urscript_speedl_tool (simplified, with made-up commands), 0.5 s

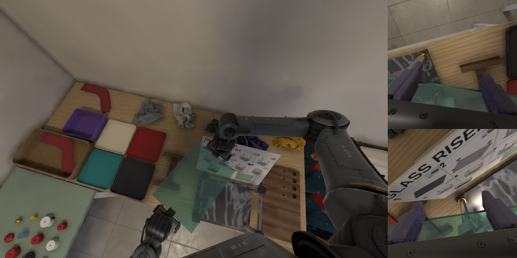R 123 764 175, 0 100 0, 77 -1 -63, 94. L -113 765 -113, 0 100 0, -77 0 63, 94. Base. Head -17 68. Camera 1026, 0 92 38, 100 0 0

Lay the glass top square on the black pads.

right: speedl(in_tool([0.000, 0.000, 0.000, 0.00, 0.00, 0.00]), a=5)
right: rq_move(1)
left: speedl(in_tool([0.000, 0.000, 0.000, 0.00, 0.00, 0.00]), a=5)
left: rq_move(0)
set_base([-0.014, -0.005, -0.081])
set_head([0.00, 0.00])
